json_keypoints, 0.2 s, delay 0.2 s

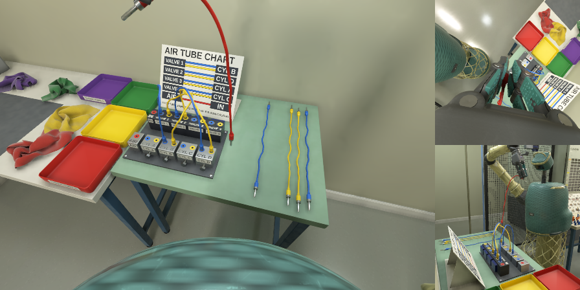R 464 118 1397, -9 41 -91, 98 19 -1, 12. Camera 127 1 1453, 65 1 -76, 2 -100 0
{"arm": {"points": [474.0, 69.3, 1505.8, 447.8, 115.4, 1396.9, 479.7, 121.5, 1396.7]}}

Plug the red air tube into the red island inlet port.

{"arm": {"points": [468.5, 131.1, 1500.2, 453.3, 178.6, 1390.6, 473.6, 180.8, 1390.6]}}
